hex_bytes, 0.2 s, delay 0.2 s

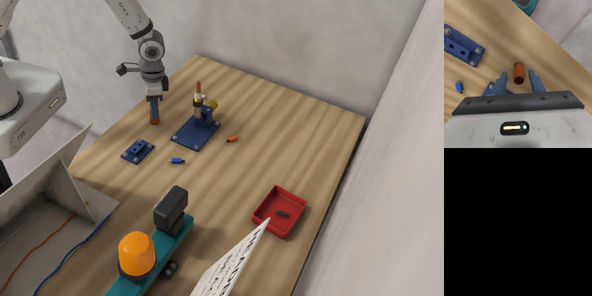R -147 795 960, 0 100 0, -20 0 98, 46. Base. Camera 852, 6 70 71, 100 -8 0

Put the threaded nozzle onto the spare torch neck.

80D80085D800800800942800800800
